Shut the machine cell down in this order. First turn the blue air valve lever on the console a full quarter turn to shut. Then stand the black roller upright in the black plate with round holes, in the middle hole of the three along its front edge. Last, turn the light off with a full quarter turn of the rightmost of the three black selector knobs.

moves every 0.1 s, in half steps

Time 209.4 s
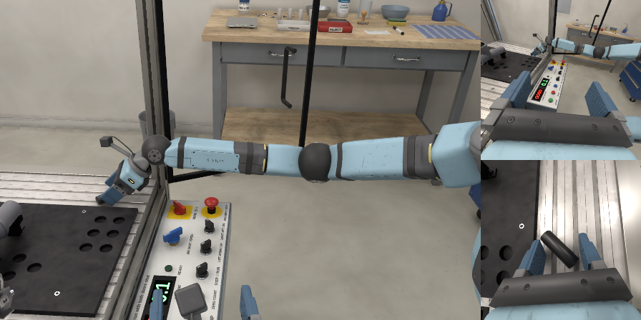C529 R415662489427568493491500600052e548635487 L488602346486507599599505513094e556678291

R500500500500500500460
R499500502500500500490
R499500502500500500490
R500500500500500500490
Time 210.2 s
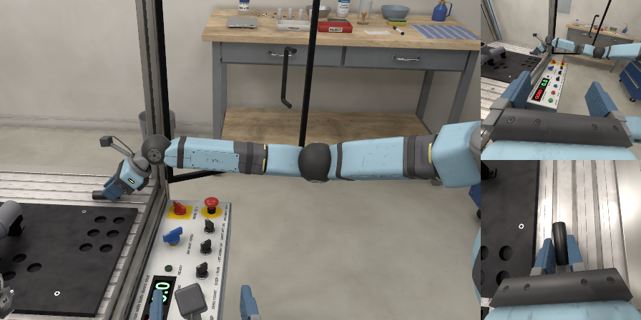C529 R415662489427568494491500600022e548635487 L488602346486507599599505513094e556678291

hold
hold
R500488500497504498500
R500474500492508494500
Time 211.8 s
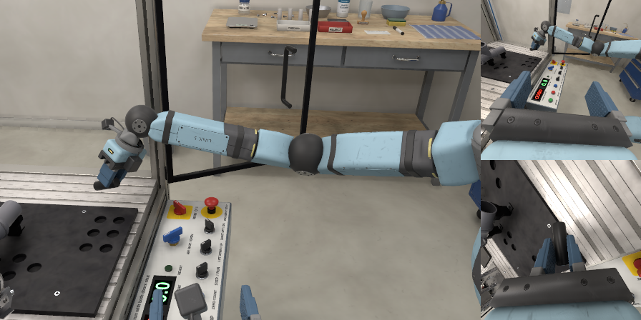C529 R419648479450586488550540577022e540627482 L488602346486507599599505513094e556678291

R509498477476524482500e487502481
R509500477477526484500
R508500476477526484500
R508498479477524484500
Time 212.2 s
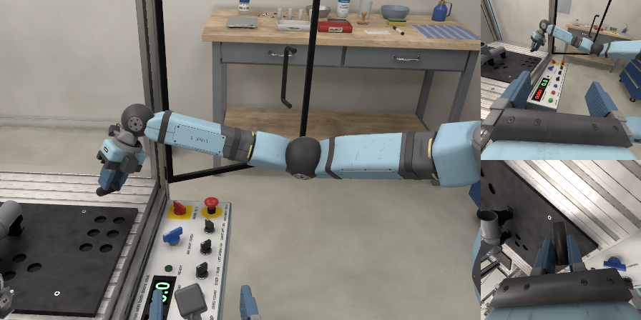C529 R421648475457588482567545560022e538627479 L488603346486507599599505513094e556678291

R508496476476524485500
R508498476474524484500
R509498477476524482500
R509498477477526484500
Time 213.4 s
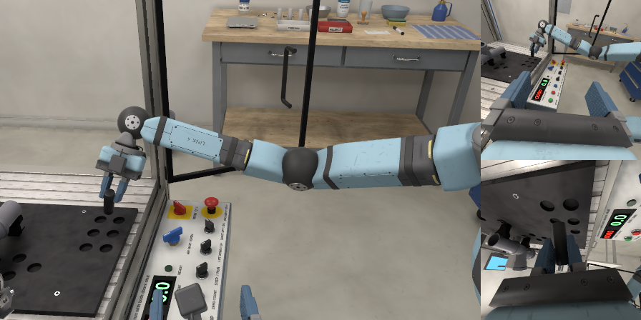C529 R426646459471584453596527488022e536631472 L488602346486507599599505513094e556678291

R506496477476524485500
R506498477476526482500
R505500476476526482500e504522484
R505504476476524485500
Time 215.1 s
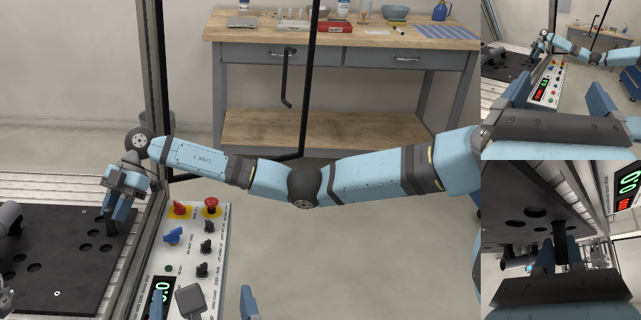C529 R428653451469573439589499454022e539641468 L488602346486507599599505513094e556678291

R500510500
R500510500
R500510500
R500510500
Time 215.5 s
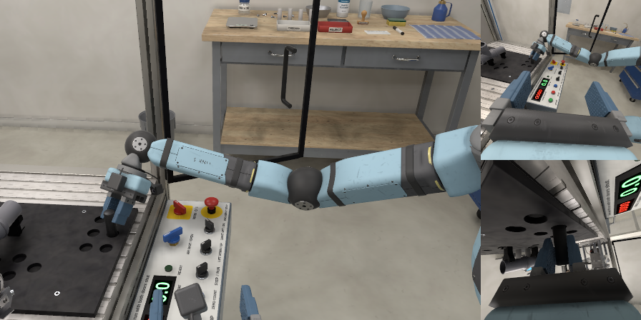C529 R428656451469573439589499454022e540642468 L488602346486507599599505513094e556678291

hold
hold
R500500500502500501521
hold
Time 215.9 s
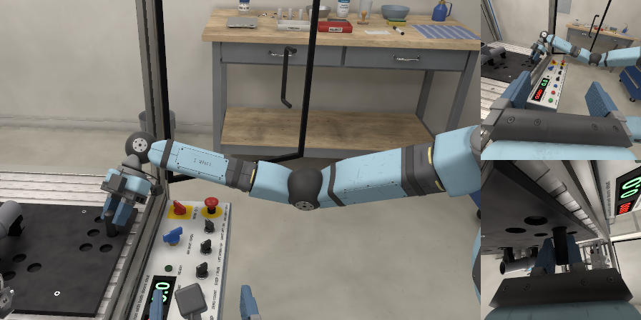C529 R428656451469573440589500454023e540642468 L488602346486507599599505513094e556678291

hold
hold
hold
hold
R506488509501500498500
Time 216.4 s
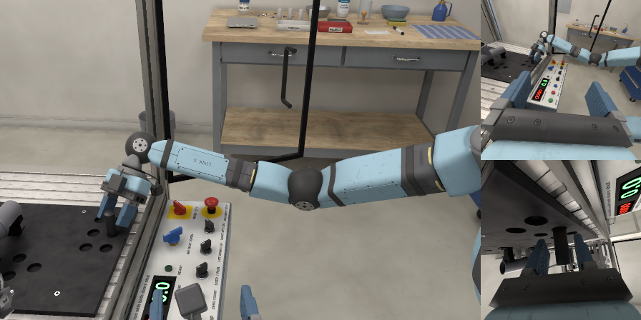C529 R428656451469573440589500454043e540642468 L488602346486507599599505513094e556678291

R512476521503498500500
R522456538507492500500
R531442552512488501500
R541450552518484503500
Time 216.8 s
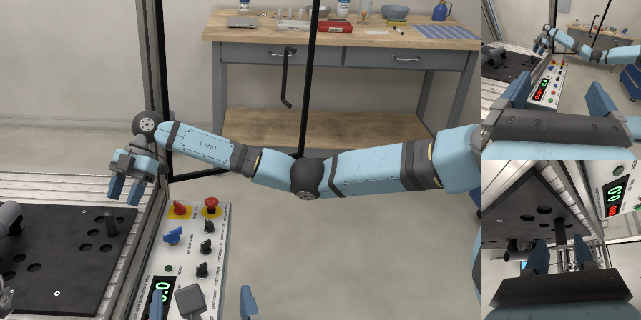C529 R434646460472578443591504460043e541639474 L488602346486507599599505513094e556678291

R547472544524478505500
R545496530525476503500e521502530
R542512518526474502500
R541520512528474503500
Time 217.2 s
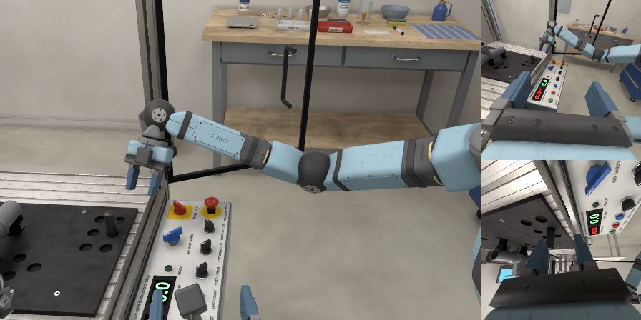C529 R443645466479587455597512479043e547639482 L488603346486507599599505513094e556678291

R541518515528476503497
R541520515526476504500
R541520512525474503500
R539518514526476502500
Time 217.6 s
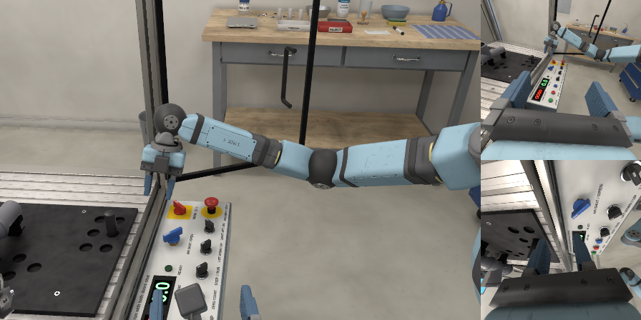C529 R451649468483593468599517498040e553640488 L488602346486507599599505513094e556678291

R538516515528476503500
R539516514526474504500
R539518514525476503500
R539518514525476503497
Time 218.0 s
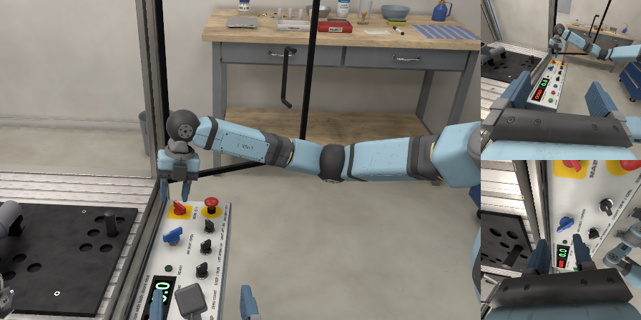C529 R461653472485598487596518522040e560640495 L488602346486507599599505513094e556678291

R539518514528476503500
R538516515528476503500
R537516514525476503500
R537516514525476503500
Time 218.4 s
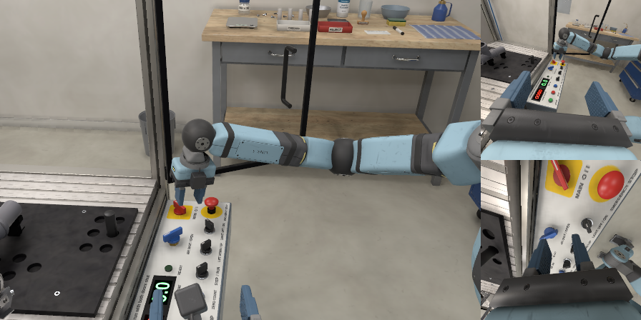C529 R470657475483598504589514543037e568639502 L488602346486507599599505513094e556678291

R539516514528474503500
R539520514528474503500
R535526513525476503496
R528548513522480504500e537506514
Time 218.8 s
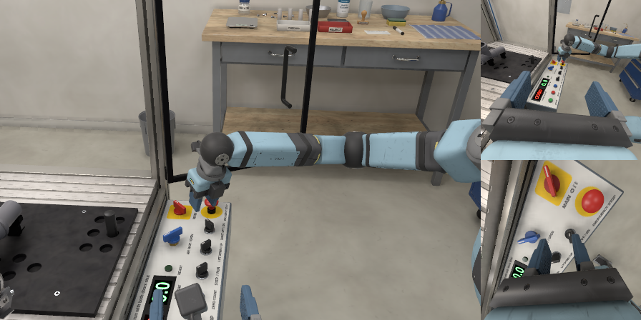C529 R478662478478595520579505561037e577637508 L488602346486507599599505513094e556678291

R520568510520482502495
R511566505514488501500
R503550502507494500500
R501532498
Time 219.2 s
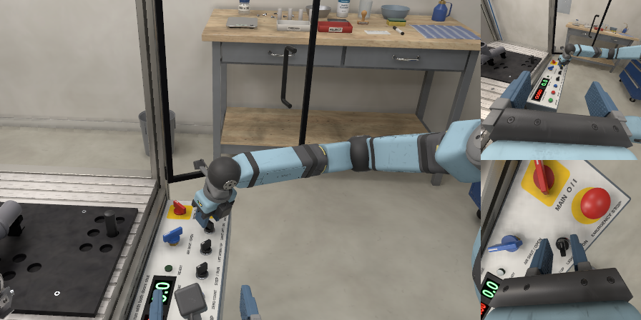C529 R480675479476593527574500567032e581639508 L488603346486507599599505513094e556678291

R500518500502498501500
hold
R500502500
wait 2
R500500500500500500467
hold
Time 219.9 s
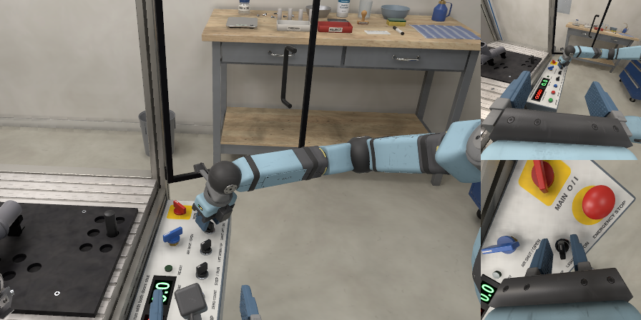C529 R480677479475593528574500568032e582640508 L488602346486507599599505513094e556678291

hold
hold
hold
hold
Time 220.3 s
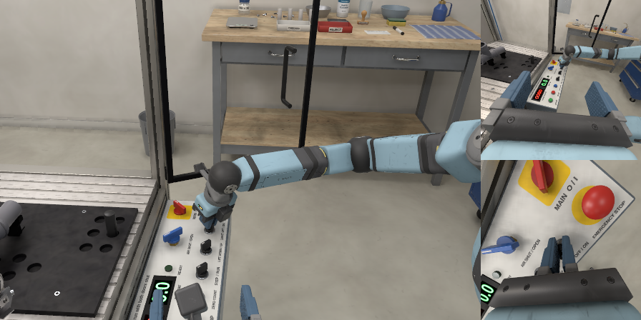C529 R480677479475593528574500568009e582640508 L488602346486507599599505513094e556678291

R498500499500496500500
R498500499500490500500
R498500499500482500500
R497500498500470500500
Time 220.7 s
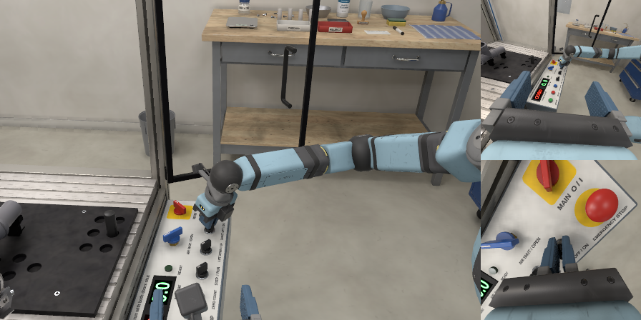C529 R480677479473593526568500573009e583639509 L488602346486507599599505513094e556678291

R498500496500464500500
R498500496500462500500
R498500496500462500500
R498500496498462499500
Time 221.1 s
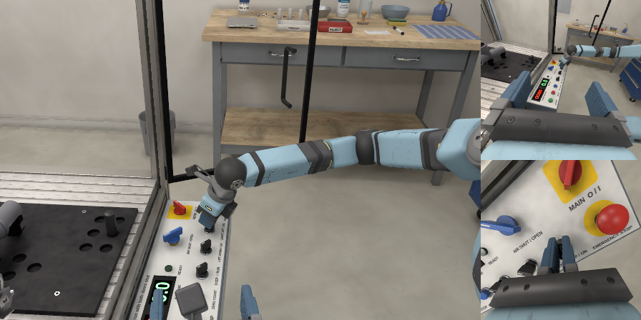C529 R479677478467593516542499591009e585636512 L488602346486507599599505513094e556678291

R498500496498462499500
R498500496500462500500
R498500496500462500500
R500500497500462500500
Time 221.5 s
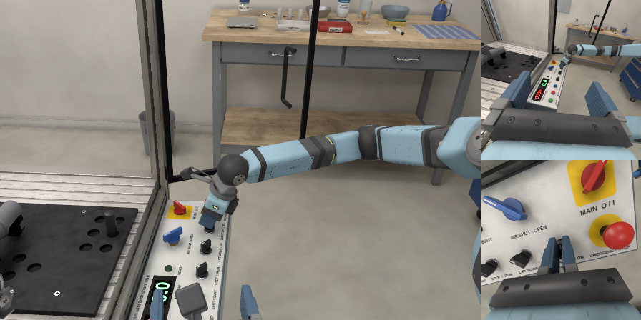C529 R479677478464593507518500598009e588634514 L488602346486507599599505513094e556678291

R500500497500462500500
R500500497500462500500
R500500497500462500500
R500500497500462500500
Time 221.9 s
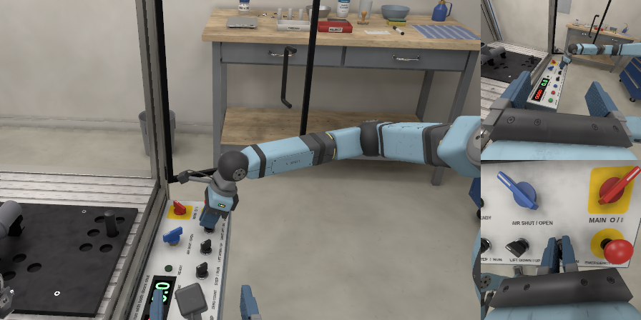C529 R479677477464593495485500599009e589632516 L488602346486507599599505513094e556678291

R500500497500462500500
R500500497500462500500
R501500498500462500500
R501500498500462500500
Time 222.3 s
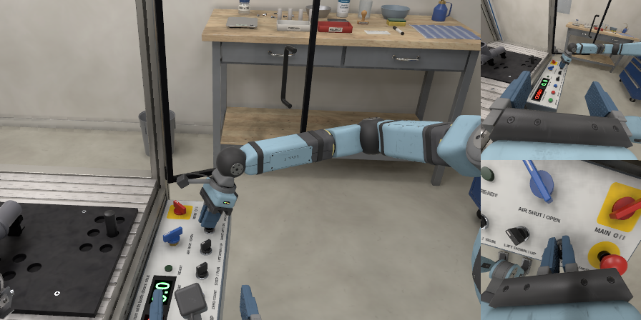C529 R479677477467593484456500590009e589630516 L488602346486507599599505513094e556678291

R501500498500462500500
R501500498500462500500
R501500498500468500500
R501500498500478500500
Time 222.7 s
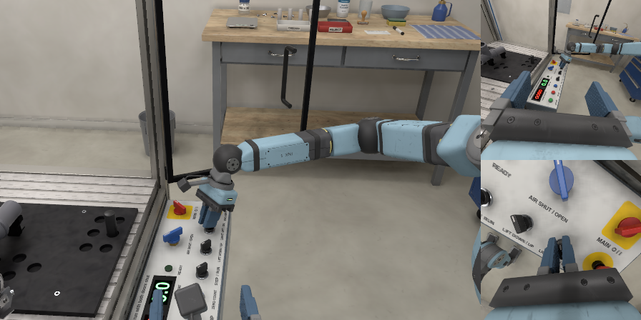C529 R480677476472593476435500576009e588630516 L488602346486507599599505513094e556678291

R500500500500488500500
hold
R500500500
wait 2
R500500500500500500525
hold
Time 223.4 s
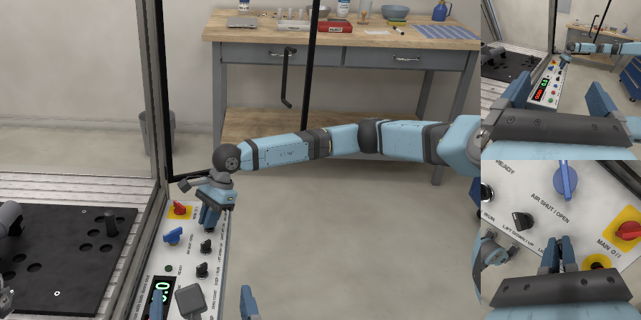C529 R480677476473593475432500574009e588630516 L488602346486507599599505513094e556678291

hold
hold
hold
hold
R500492500
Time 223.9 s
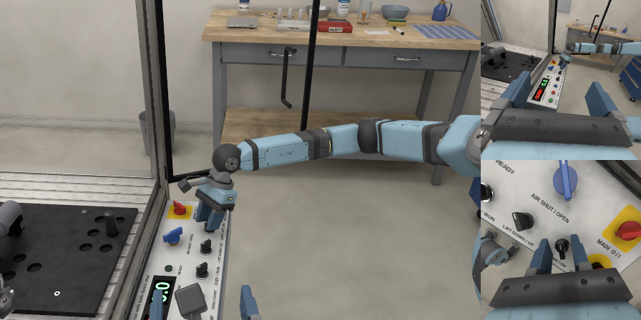C529 R480677476473593475432500574034e588630516 L488602346486507599599505513094e556678291

R500480500
R503458500500500500508
R507434497
R516424494500500500518
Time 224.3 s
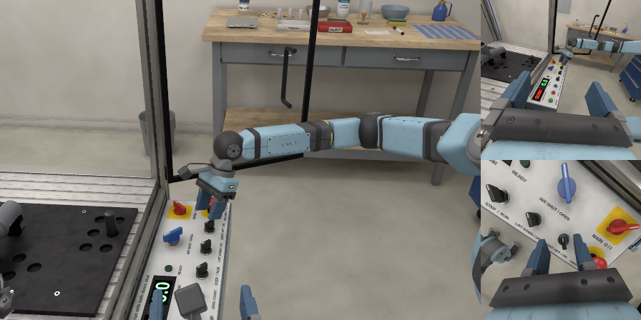C529 R481665476473593475432500574052e588627517 L488602346486507599599505513094e556678291

R528426488
R531442488500500500504
R524464490
R512482494
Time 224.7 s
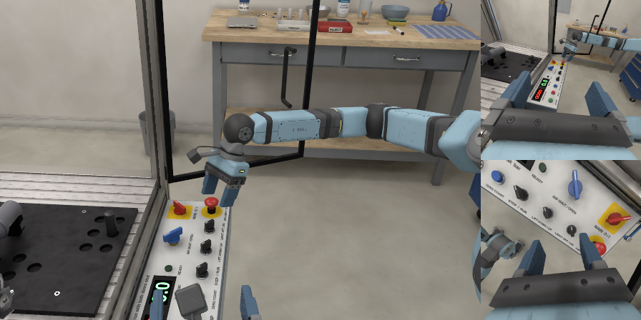C529 R486655473472593475432499574059e592621521 L488602346486507599599505513094e556678291

R504494498
hold
hold
hold
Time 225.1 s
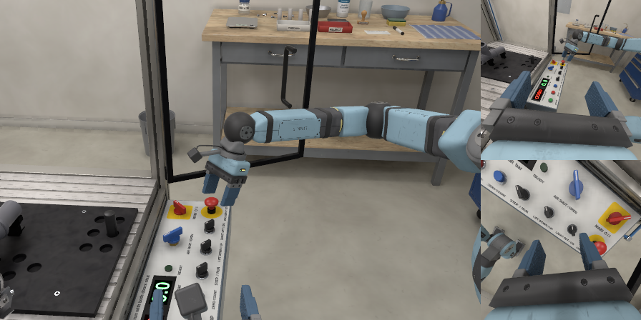C529 R487654473472593475432500574059e592620521 L488602346486507599599505513094e556678291

hold
hold
hold
hold
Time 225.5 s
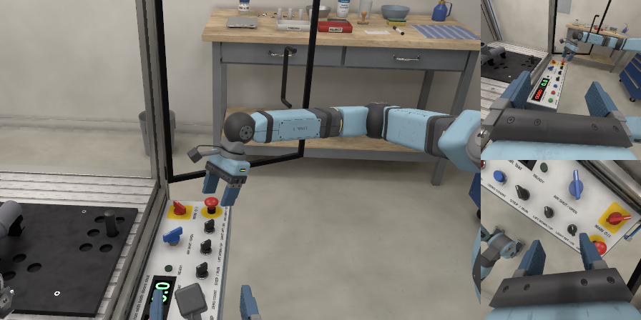C529 R487654473473593475432500574059e592621521 L488602346486507599599505513094e556678291

hold
hold
hold
hold
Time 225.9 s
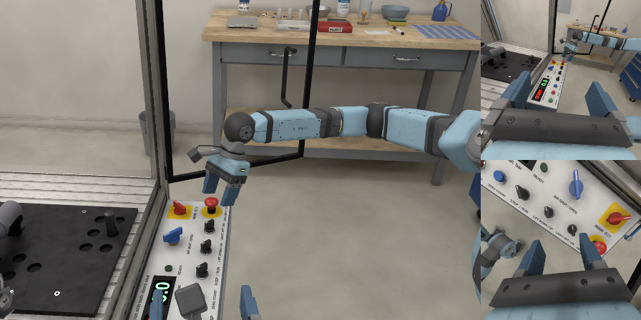C529 R487654473473593475432500574059e592621521 L488602346486507599599505513094e556678291

done
